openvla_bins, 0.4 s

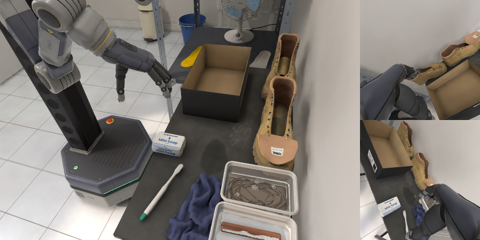R -87 -65 578, 7 80 60, 97 -18 13, 88, tips 15 -4 125, 21 98 125, 4 99 126, -12 100 122, -28 99 105. L 98 -436 743, 8 72 69, -95 -16 28, 96, tips 15 12 123, 21 -106 124, 4 -106 125, -13 -107 122, -28 -104 102. Camera 592, -8 -72 -69

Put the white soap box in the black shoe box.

133 148 151 110 88 87 235 128 128 128 128 128 128 128 128 128 128 128 128 128 128 128 128 128 128 128 128 128 255 128 128 128 128 128 128 128 128 128 128 128 128 128 128 128
